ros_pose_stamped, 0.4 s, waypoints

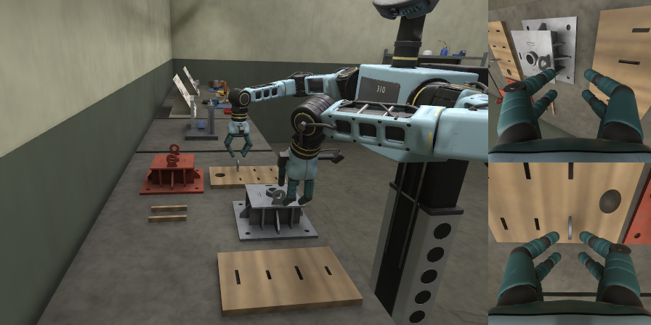R 448 -379 90, 0 1 -100, 100 2 0, 28, tips 19 -22 131, 19 22 131, -19 21 131, -19 -22 131. L 391 171 180, -1 -44 -90, 1 90 -44, 40, tips 19 28 131, 19 -28 131, -19 -28 131, -19 28 132. Base. Camera 607 815 498, -14 -93 -35, -99 14 3
right_pose: {position: {x: 0.4476, y: -0.3791, z: 0.0899}, orientation: {x: -0.700, y: -0.715, z: -0.004, w: 0.002}}
right_gripper: {position: 0.0276}
right_thumb: {thumb_x: 0.0186, thumb_y: -0.0220, thumb_z: 0.1308}
right_index: {index_x: 0.0186, index_y: 0.0218, index_z: 0.1309}
right_middle: {middle_x: -0.0186, middle_y: 0.0214, middle_z: 0.1309}
right_ring: {ring_x: -0.0186, ring_y: -0.0219, ring_z: 0.1311}
left_pose: {position: {x: 0.3909, y: 0.1705, z: 0.1801}, orientation: {x: -0.006, y: -0.975, z: 0.223, w: 0.002}}
left_gripper: {position: 0.0398}
left_thumb: {thumb_x: 0.0187, thumb_y: 0.0282, thumb_z: 0.1307}
left_index: {index_x: 0.0186, index_y: -0.0278, index_z: 0.1309}
left_middle: {middle_x: -0.0186, middle_y: -0.0279, middle_z: 0.1309}
left_ring: {ring_x: -0.0186, ring_y: 0.0282, ring_z: 0.1315}
base: {forward: 0.0000, left: 0.0000, turn_left: 0.000}

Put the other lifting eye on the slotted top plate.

right_pose: {position: {x: 0.4485, y: -0.3862, z: 0.0888}, orientation: {x: -0.707, y: -0.707, z: -0.003, w: -0.002}}
right_gripper: {position: 0.0285}
right_thumb: {thumb_x: 0.0186, thumb_y: -0.0229, thumb_z: 0.1308}
right_index: {index_x: 0.0186, index_y: 0.0223, index_z: 0.1308}
right_middle: {middle_x: -0.0186, middle_y: 0.0217, middle_z: 0.1310}
right_ring: {ring_x: -0.0186, ring_y: -0.0208, ring_z: 0.1303}
left_pose: {position: {x: 0.3907, y: 0.1715, z: 0.1799}, orientation: {x: -0.006, y: -0.975, z: 0.223, w: 0.002}}
left_gripper: {position: 0.0388}
left_index: {index_x: 0.0186, index_y: -0.0276, index_z: 0.1309}
left_middle: {middle_x: -0.0186, middle_y: -0.0276, middle_z: 0.1308}
left_ring: {ring_x: -0.0186, ring_y: 0.0273, ring_z: 0.1314}
base: {forward: -0.0008, left: 0.0002, turn_left: 0.000}
